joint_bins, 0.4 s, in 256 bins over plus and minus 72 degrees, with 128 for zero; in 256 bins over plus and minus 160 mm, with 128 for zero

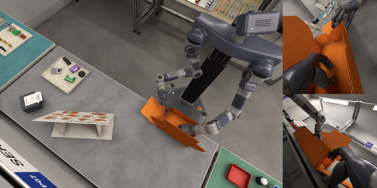R joints 71 -20 -30 99 83 -80 -111, 434 -154 39, 72 40 -57, 36 49 80, 57, tips 16 9 124, 23 81 125, 6 81 125, -10 40 66, -21 39 60. L joints 22 32 -43 86 47 -79 -40, 499 43 18, 2 -2 -100, -41 91 -3, 30, tips 15 -25 124, 24 -69 125, 6 -69 125, -10 -40 66, -22 -40 59. Torso joints 600. Base. Camera 925 -118 1183, -39 -19 -90, -55 84 5

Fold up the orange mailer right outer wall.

125 143 125 138 121 124 158 141 127 130 128 129 129 128 128 128 128 128 128 128 128 128 128 128 128 128 128 128 128 128 94 127 129 129 128 128 128 128 128 128 128 128 128 128 128 128 128 128 128 128
